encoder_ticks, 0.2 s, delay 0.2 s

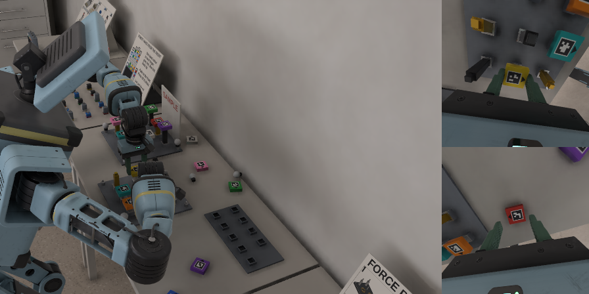R joints 98 62 -79 136 80 -93 80, 359 -251 59, 0 0 -100, -14 -99 0, 57. L joints 123 21 -103 110 -88 78 -2, 420 45 70, 0 1 -100, -100 0 0, 44. Torso joints 402. Base. Camera -59 -1319 1114, 43 72 -55, 88 -48 6
3162,2758,1155,3592,2956,995,2964,57,3451,2285,875,3305,1046,2938,2030,44,402,0,0,2048

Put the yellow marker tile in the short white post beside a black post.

3162,2758,1155,3592,2956,995,2964,57,3446,2287,871,3307,1038,2933,2032,38,402,0,0,2048
